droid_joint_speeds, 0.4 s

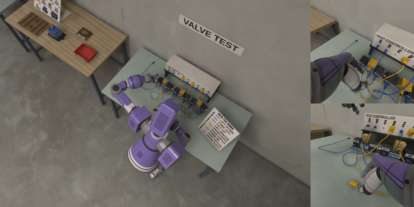R joints 61 -7 -90 86 13 -60 86, 318 296 49, -17 40 -90, 92 39 0, 14, tips 15 26 124, 15 68 125, 6 43 74, -10 40 66. L joints 92 98 -79 116 76 -61 103, 421 423 244, 30 -54 -79, -38 -82 42, 15, tips 15 -26 124, 15 -68 126, 6 -44 74, -10 -40 66. Torso joints 494. Base. Camera -331 -359 2198, 28 30 -91, 77 -64 2

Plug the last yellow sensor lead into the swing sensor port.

[-0.12, -0.16, -0.05, -0.34, -0.11, 0.19, 0.00, 0.86, 0.000, 0.000, 0.000, 0.000, 0.000, 0.000, 0.000, 0.000, 0.000, 0.000, 0.000, 0.000, 0.00, 0.00, 0.00, 0.00, 0.00, 0.00, 0.00, 0.85, 0.000, 0.000, 0.000, 0.000, 0.000, 0.000, 0.000, 0.000, 0.000, 0.000, 0.000, 0.000, 0.000, 0.000, 0.000, 0.000]
